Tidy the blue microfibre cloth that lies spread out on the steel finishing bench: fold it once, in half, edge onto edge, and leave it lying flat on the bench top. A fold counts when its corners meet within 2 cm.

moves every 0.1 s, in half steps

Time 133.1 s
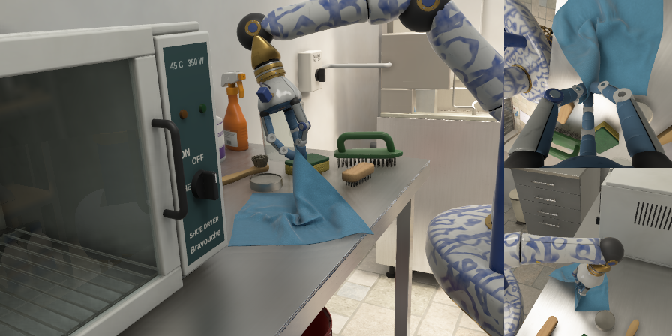C518 R519572490527591470438541567004t500493646i509506647m491506647e582508499

R477528516495506495500
R486518509
R497506503498500500500
hold
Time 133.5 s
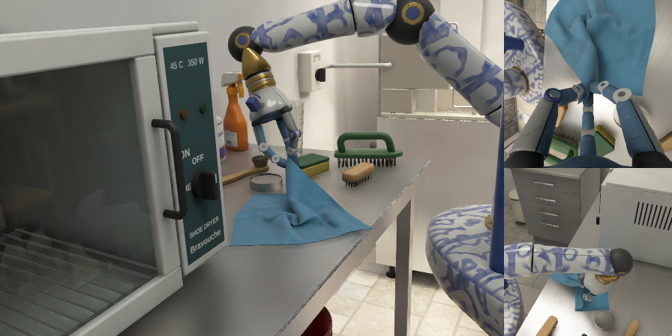C518 R515576492529590467441544567004t500493646i509506647m491506647e577512502

R500500500500500500500
hold
hold
R491494506505496503500
R481492515508490506500
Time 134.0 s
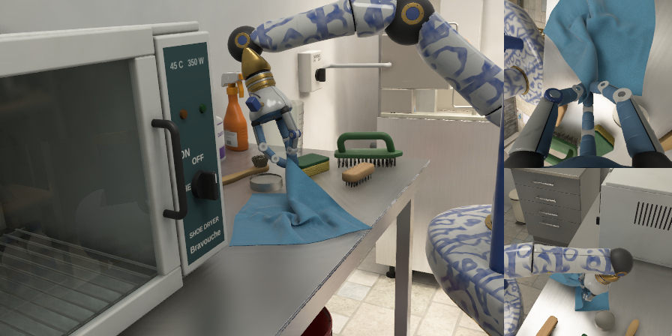C518 R515576492529590467440544567004t500493646i509506647m491506647e577513501

R473494518508486506500
R471498519508484506500
R470504519508482508500
R469512517508478508500
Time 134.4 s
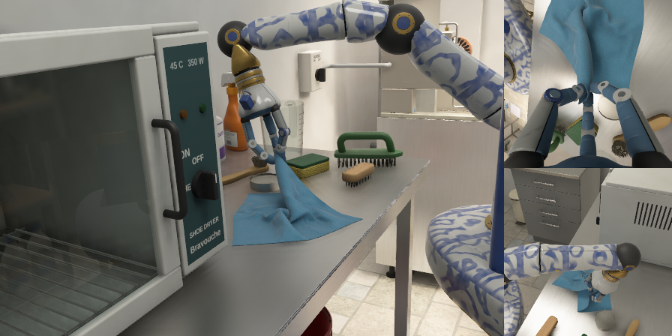C518 R508575497527593477430536562004t500493646i509506647m491506647e572517501

R471516515506478509500
R474520510506480507500
R478522509506482507500
R481524506504484507500
